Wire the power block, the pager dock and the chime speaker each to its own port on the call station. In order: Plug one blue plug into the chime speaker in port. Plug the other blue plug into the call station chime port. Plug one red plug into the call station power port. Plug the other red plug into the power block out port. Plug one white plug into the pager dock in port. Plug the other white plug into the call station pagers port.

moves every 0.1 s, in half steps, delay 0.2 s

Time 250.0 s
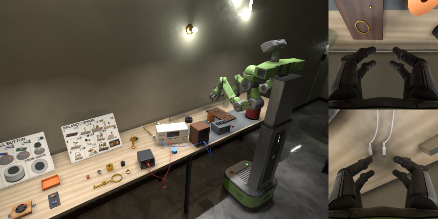C527 R721754834500600505400500499045t518469646i518530646m482531646r482469646e745698758 L631720744478591536414500449036t519529646i518477646m482476646r482523646e673703662

R499548502t500504500i500495500m500496500r500505500 Lt500498500i500498500m500499500r500502500
R500548500t500504500i500495500m500496500r500505500 Lt500501501i500495501
R501542498i500495500m500497500r500505500 Lt500503501r500507502
R498530499i500497499m500496499r500503499
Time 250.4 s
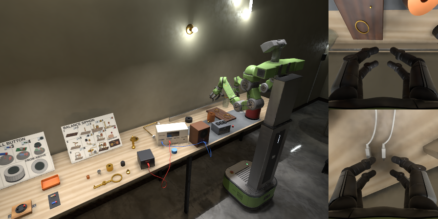C527 R721762835500600505400500499033t518476646i518525646m482524646r482474646e745699758 L631720744478591536414500449027t519523646i518480645m482479646r482520645e673703662

R498516499t500509497i500488496m500487496r500512496 Lm500499500
Rt500502500i500497500m500497500r500503500
Rt500506498i500492498m500492498r500508498
R501498496t500496501i500505502m500506502r500495502
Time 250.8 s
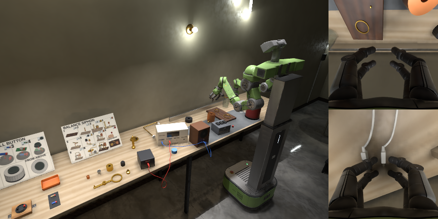C527 R720768835500600505400500499017t518483645i518516644m482515644r482484644e745700759 L631720744478591536414500449034t519525647i518475647m482475646r482525647e673703662

hold
Rt500497502i500504502m500504502r500496502
Rt500503501i500497501m500497501r500503501
hold
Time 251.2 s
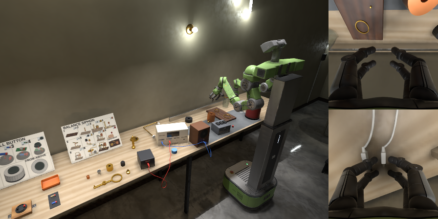C527 R721768835500600505400500499024t518480646i518520646m482519646r482480646e745700758 L631720744478591536414500449034t519525647i518475647m482475646r482525647e673703662

Rt500505500i500495500m500495500r500505500
Rt500505500i500495500m500495500r500505500
Rt500505500i500495500m500495500r500505500
Rt500505500i500495500m500495500r500505500
